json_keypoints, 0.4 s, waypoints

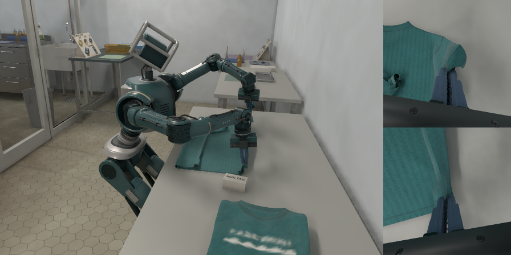R 534 -187 853, 14 1 -99, 99 9 15, 4. L 515 278 959, 7 56 -83, 99 -10 2, 4. Base. Camera 571 -1385 1468, -21 91 -37, 97 24 3
{"right": {"points": [516.5, -187.9, 972.0, 522.0, -187.6, 851.6, 545.8, -185.5, 855.1]}, "left": {"points": [505.9, 210.9, 1058.3, 526.3, 276.7, 959.4, 502.8, 279.1, 958.9]}, "base": [0.0, 0.0, 0.000]}

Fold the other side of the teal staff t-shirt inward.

{"right": {"points": [509.5, -188.7, 972.2, 520.5, -188.0, 852.3, 540.1, -186.2, 855.7]}, "left": {"points": [487.4, 207.6, 1063.8, 504.1, 275.4, 965.7, 484.2, 276.1, 964.9]}}
